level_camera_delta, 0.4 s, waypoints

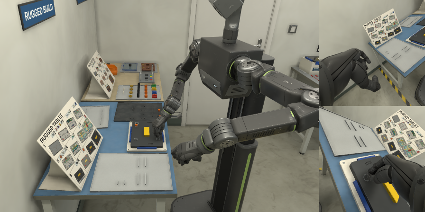R 22 826 1235, -2 100 -7, -84 -5 -54, 0, tips 13 36 104, 20 41 105, 5 41 105, -9 35 50, -18 34 45. L 110 569 708, 4 95 31, 99 0 -12, 26, tips 13 -13 90, 13 -66 92, 6 -36 62, -8 -34 55, -18 -32 50. Base. Camera 875, 1 46 89, 100 -3 0

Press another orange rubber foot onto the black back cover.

R500485500500500500501t501509497i499495498m500496498r500502497l500500498 L500500501499500500499i500501500m500500500r500499499l499499499 B500500500
